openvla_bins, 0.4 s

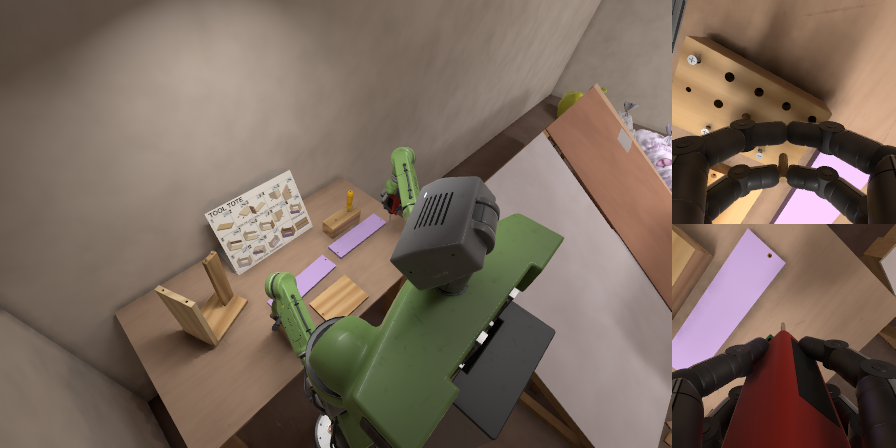R 243 -78 1350, -2 65 76, 100 7 -4, 21, tips 19 -18 145, 18 19 146, -18 16 145, -18 -16 145. L -168 346 1134, -2 64 77, -95 -26 20, 0, tips 19 8 130, 18 -5 130, -18 -10 131, -18 9 131. Base. Camera 1158, 3 -68 -74

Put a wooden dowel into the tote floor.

128 128 128 128 128 128 12 128 128 128 128 128 128 128 128 128 128 128 128 90 60 110 172 130 112 0 128 128 128 128 128 128 128 128 128 128 128 128 128 128 128
